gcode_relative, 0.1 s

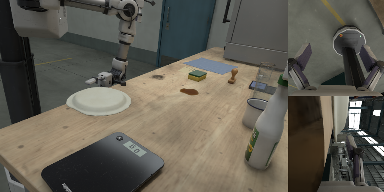R 286 -353 1, -57 -82 0, 0 0 100, 43. L 563 248 229, 0 0 -100, 0 -100 0, 96. Camera 347 -1163 346, 19 89 -42, 98 -17 8

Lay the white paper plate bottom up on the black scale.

T1 G91 G1 X-0.1 Y-0.9 Z-0.3 A0.0 B0.0 C0.0 S2.7
